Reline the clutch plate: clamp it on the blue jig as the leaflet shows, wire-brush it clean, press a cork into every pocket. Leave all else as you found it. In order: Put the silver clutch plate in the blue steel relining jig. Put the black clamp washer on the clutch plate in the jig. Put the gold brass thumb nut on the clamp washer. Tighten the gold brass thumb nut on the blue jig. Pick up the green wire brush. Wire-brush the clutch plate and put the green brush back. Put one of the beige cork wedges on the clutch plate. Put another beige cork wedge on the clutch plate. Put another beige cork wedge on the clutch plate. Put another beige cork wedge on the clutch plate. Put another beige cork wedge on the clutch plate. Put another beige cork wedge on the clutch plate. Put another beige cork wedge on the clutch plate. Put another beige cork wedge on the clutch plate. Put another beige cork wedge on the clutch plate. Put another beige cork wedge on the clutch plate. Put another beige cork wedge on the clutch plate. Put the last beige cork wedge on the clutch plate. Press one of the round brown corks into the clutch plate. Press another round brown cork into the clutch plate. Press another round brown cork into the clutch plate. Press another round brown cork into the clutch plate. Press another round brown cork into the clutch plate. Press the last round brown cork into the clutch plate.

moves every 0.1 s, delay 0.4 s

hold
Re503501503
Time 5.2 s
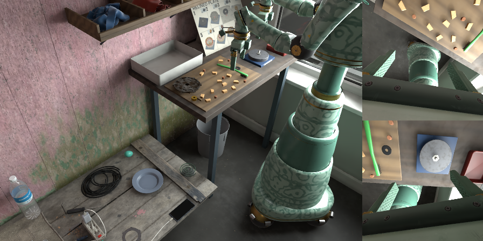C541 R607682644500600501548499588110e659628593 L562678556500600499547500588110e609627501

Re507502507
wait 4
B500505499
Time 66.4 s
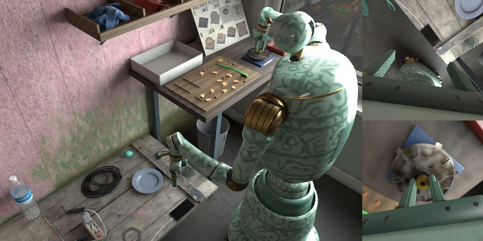C541 R612714655499600501600501498027e665662604 L492778472500600499515501599110e552733433

R501500498499539500500
R501500498500526500500
R501500498500513500500
hold
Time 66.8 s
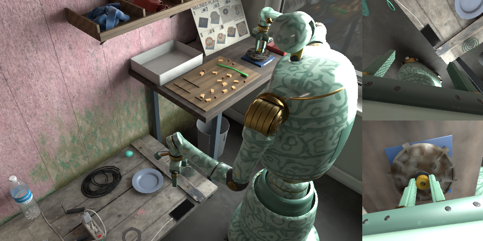C541 R613714655500600501566501425027e664661604 L492778472500600499515501599110e552733433

hold
R500499498500500500515
R500499498500500500509
hold
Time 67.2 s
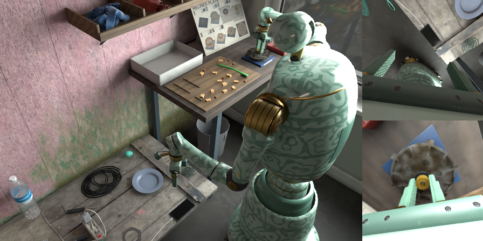C541 R613714655500600501538501407027e665661604 L492778472500600499515501599110e552733433

R501500500
R501500500500497500500
R500499500500484500500
R500499500500468500500
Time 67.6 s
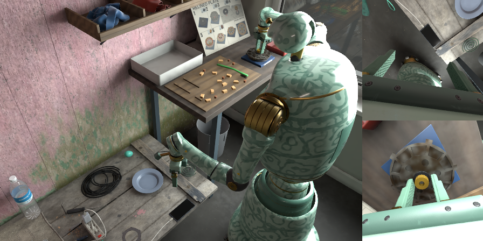C541 R613714654500600501538501407036e665661604 L493778472500600499515501599110e552733433

R500500500500457500500e499498501
R500500500500450500500
R501499500500447500500
R501499499500446500500
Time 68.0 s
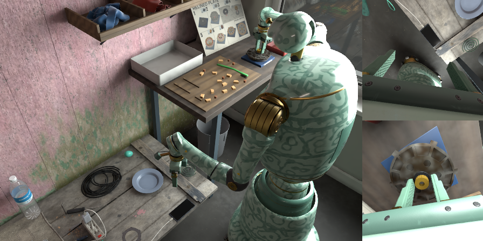C541 R613714655500600501553501415036e665661604 L493778472500600499515501599110e552733433

R500500499501446500500
R500500500501447500500
R500499500500447500500
R500499500500447500500
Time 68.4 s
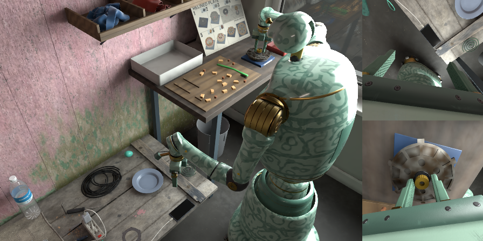C541 R613714655500600501597501477036e665661604 L492778472500600499515501599110e552733433

R500500500500447500500
R500500500500447500500
R500500499501447500500
R500499499501446500500
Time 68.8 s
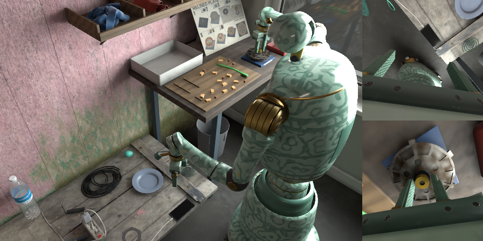C541 R613714655499600501583501556036e665662604 L492778472500600499515501599110e552733433

R500499500500447500500
R499500500500447500500
R500500499501447500500e501498500
R501499499501447500500
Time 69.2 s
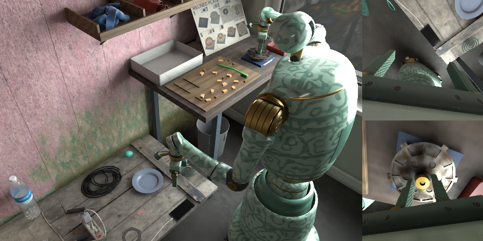C541 R613714655499600500515500599036e664663604 L492778472500600499515501599110e552733433

R501499500500447500500
R500500500500447500500
R500500499501447500500
R500499499501446500500
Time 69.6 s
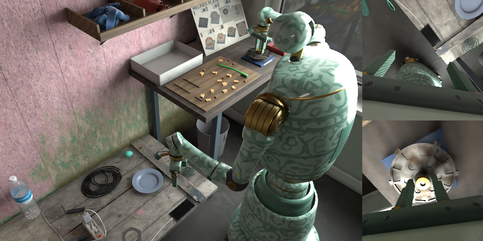C541 R612714655500600500438500578036e664664604 L492778472500600499515501599110e552733433

R501499499500446500500
R500500500500447500500
R500500500500447500500
R500499499500449501500
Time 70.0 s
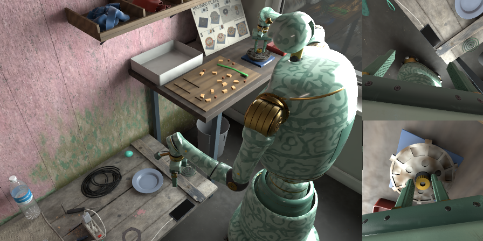C541 R612714655500600500400500507036e664665604 L492778472500600499515501599110e552733433

R500499499500460501500
R501499500500474500500
R501500500500487500500
hold
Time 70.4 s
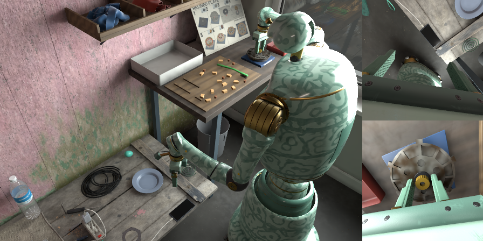C541 R612714655500600500427500432036e663666604 L492778472500600499515501599110e552733433

hold
hold
R500499500500501500482
hold
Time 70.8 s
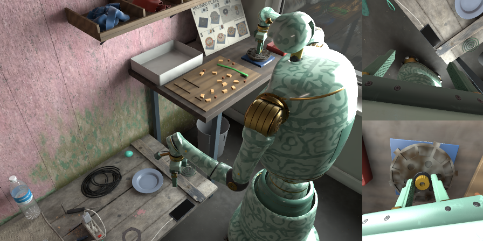C541 R613714655500600500454500411036e663667604 L492778472500600499515501599110e552733433

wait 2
R500500499500508500500
R500500499500524500500
R500500499500538500500
R500500499500547500500
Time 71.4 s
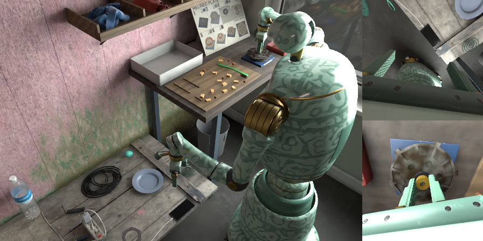C541 R613714655500600500453500412027e663667604 L493778472500600499515501599110e552733433

R500500500500552500500
R500500500500553500500
R500500500500553500500
R500500500500553500500
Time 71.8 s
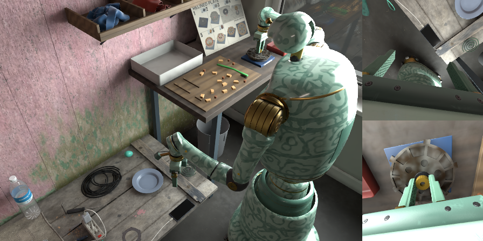C541 R613714655500600500427500432027e664666604 L492778472500600499515501599110e552733433

R501500500500553500500
R501500500500554500500
R501500500500554500500
R501500500500553500500
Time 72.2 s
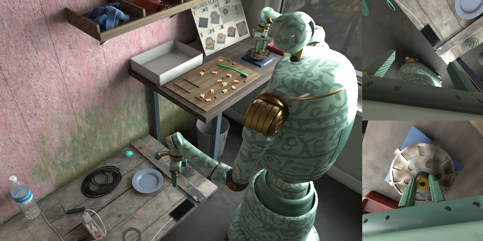C541 R612714655500600500400500506027e664665604 L492778472500600499515501599110e552733433

R502500500500553500500
R502500500500554500500
R502499500500554500500e501494500
R502499499500553500500
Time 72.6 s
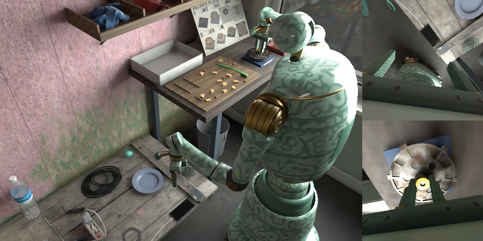C541 R612714655500600501437499578027e664665604 L492778472500600499515501599110e552733433

R502499499500553500500
R502499499499553500500
R502499498499553500500
R502499498500553500500
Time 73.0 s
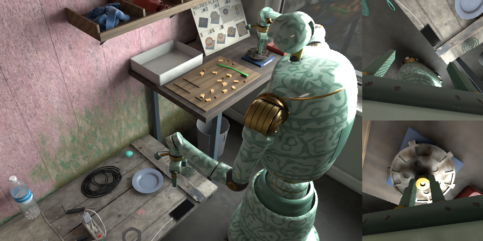C541 R612715655500600501515499599027e664663604 L492778472500600499515501599110e552733433

R502499498500553500500
R502499498499554500500
R502499497499554500500
R501499497500553500500
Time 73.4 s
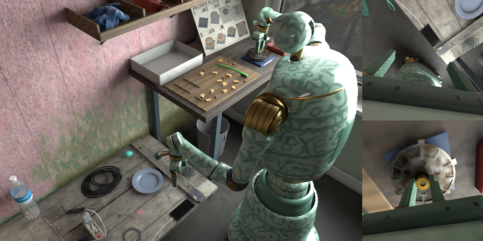C541 R612715655500600501583499556027e664662604 L492778472500600499515501599110e552733433

R501499497500553500500
R501499497500553500500
R501499498499546501500
R500499498500533501500
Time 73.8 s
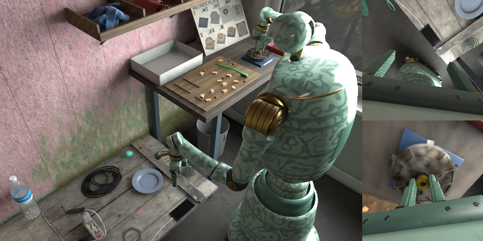C541 R612715655500600501597500477027e664662604 L492778472500600499515501599110e552733433

R500499498500519500500
R500499498500508500500
hold
hold
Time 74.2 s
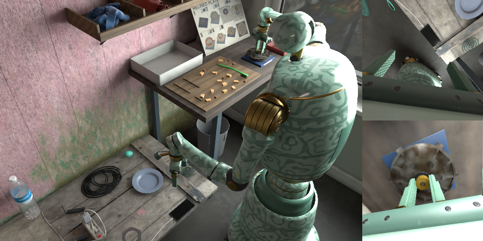C541 R613715655500600500553500415027e664661604 L492778472500600499515501599110e552733433

R500499498500499500514
R500499498500499500509
hold
hold
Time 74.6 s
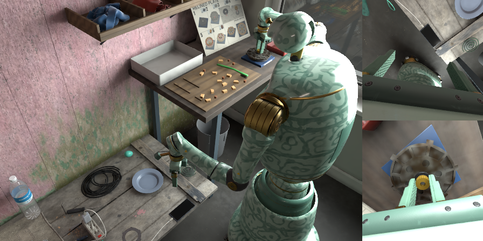C541 R613715655500600501537501407027e664661604 L492778472500600499515501599110e552733433

R501500500500497500500
R501500500500484500500
R500499500500468500500
R500499500500457500500
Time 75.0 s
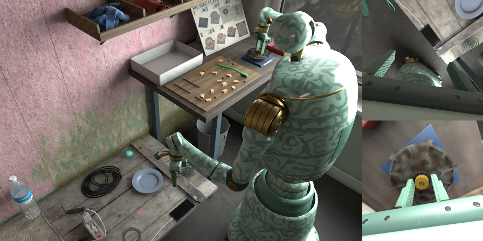C541 R613715654500600501537501407036e664661604 L492778472500600499515501599110e552733433

R500500500500450500500
R500500499500447500500
R500499499500446500500
R500499500500447500500e500498500
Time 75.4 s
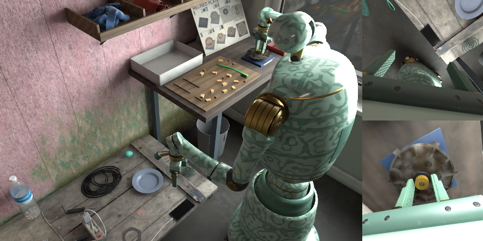C541 R613715655500600501559500420036e664661604 L493778472500600499515501599110e552733433

R501500500500447500500
R501499500500447500500
R500500500500446499500
R499500500500446500500
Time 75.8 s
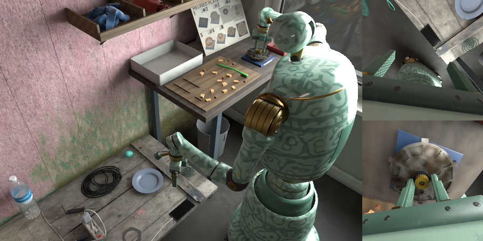C541 R613715655500600501599500487036e664662604 L492778472500600499515501599110e552733433

R500500499500447500500
R500499500500447500500
R500499500500447500500
R500499499500447500500
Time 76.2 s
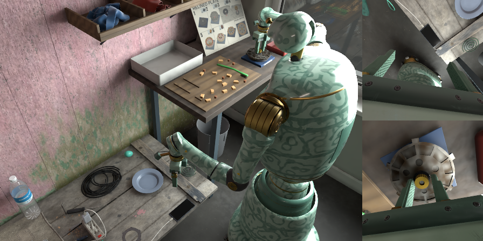C541 R613715655500600501577499564036e664662604 L493778472500600499515501599110e552733433

R500499499501447500500
R500500500500447500500
R500500500500447500500
R500499500500447500500
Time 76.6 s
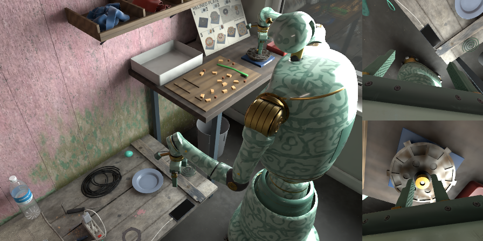C541 R612715655500600500505500600036e664663604 L492778472500600499515501599110e552733433

R501499499500446500500
R500500499500446500500e501498500
R500500499500447500500
R500499500500447501500
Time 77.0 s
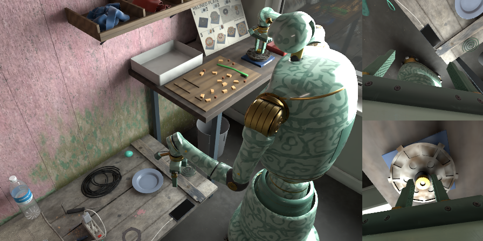C541 R612715655500600500430500572036e664665604 L492778472500600499515501599110e552733433

R501499499500447501500
R501499499501447500500
R500499500501449500500
R500500500500460500500
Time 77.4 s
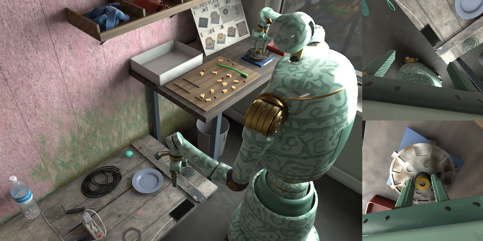C541 R612715655501600500400501497036e664665604 L493778472500600499515501599110e552733433

R501500500500474500500
R500500499500487500500
hold
R500499500
